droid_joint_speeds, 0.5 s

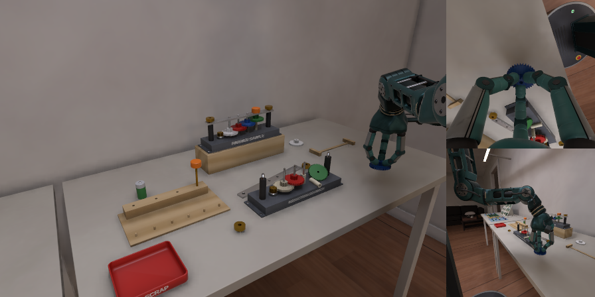R joints 32 -6 97 -18 -55 -150, 342 -197 870, 0 1 -100, -56 83 1, 10, tips 0 -12 152, 12 7 151, -13 7 153. Torso joints 840. Base. Camera -151 546 1257, 83 -39 -40, -44 -90 -3

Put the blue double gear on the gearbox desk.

[0.03, 0.05, -0.32, -0.05, 0.26, 0.07, 1.00, 0.000, -0.009, 0.006, 0.012, 0.009, 0.009, -0.009, 0.005, 0.008, 0.000, 0.000, 0.000, 0.000]
